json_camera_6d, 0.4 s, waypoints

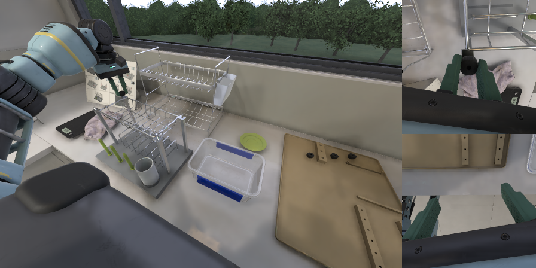R 456 196 153, 0 73 68, 97 18 -18, 90. L -348 -185 586, 0 73 68, -71 48 -52, 23. Base. Head 26 43. Camera 1356, 0 -73 -68
{"right": {"position": [0.456, 0.196, 0.153], "rotation": [0.255, -0.659, 0.708, 0.967, 0.177, -0.184], "gripper": 0.090}, "left": {"position": [-0.348, -0.185, 0.586], "rotation": [0.703, 0.486, -0.519, -0.711, 0.476, -0.517], "gripper": 0.023}, "base": [0.000, 0.000, 0.000], "head": [0.462, 0.752]}

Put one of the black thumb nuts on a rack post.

{"right": {"position": [0.456, 0.196, 0.153], "rotation": [0.255, -0.659, 0.708, 0.967, 0.177, -0.184], "gripper": 0.090}, "left": {"position": [-0.348, -0.184, 0.586], "rotation": [0.703, 0.486, -0.520, -0.711, 0.476, -0.517], "gripper": 0.038}, "base": [0.000, 0.000, 0.000], "head": [0.463, 0.752]}
